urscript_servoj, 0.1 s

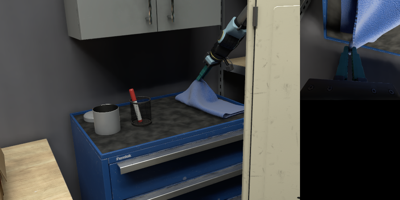R joints 62 30 19 109 27 5 -45, 635 -571 100, 56 -32 -77, 49 87 -1, 8. Torso joints 727. Camera 339 890 471, 34 -89 -30, -94 -34 -6
servoj([1.0785, 0.5155, 0.3331, 1.9011, 0.4707, 0.0905, -0.7878])
rq_move(231)
set_torso([0.727])

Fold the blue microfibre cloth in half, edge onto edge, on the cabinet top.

servoj([1.0448, 0.5524, 0.2989, 1.8779, 0.4721, 0.0815, -0.7711])
